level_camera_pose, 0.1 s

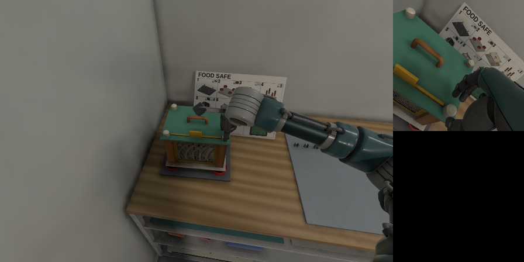R 97 461 432, 0 100 0, 6 0 100, 34, tips 15 22 125, 24 71 126, 6 71 125, -10 40 66, -22 39 60. Base. Head -5 46. Camera 713, 0 72 69, 100 0 0
R524615358500600500506500600034t500500500i500500500m500500500r500500500l500500500 B500500500 E500500

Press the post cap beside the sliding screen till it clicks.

R525616358500600500506500600033t500501500i501500500
